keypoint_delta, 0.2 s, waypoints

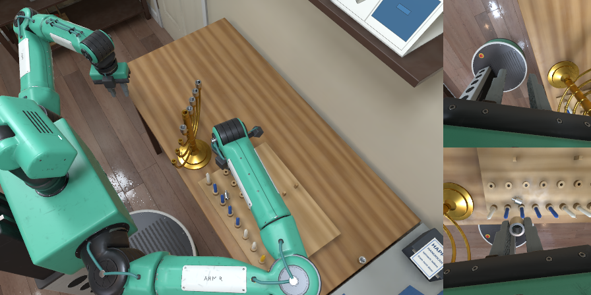R 0 914 420, 1 100 0, 67 0 -75, 22. L -373 863 688, 0 100 0, 100 0 4, 34. Base. Camera 1146, -3 88 48, 100 3 0

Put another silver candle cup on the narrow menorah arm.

R457477526503499493492500508 L500500501500501499500501499 B500500500
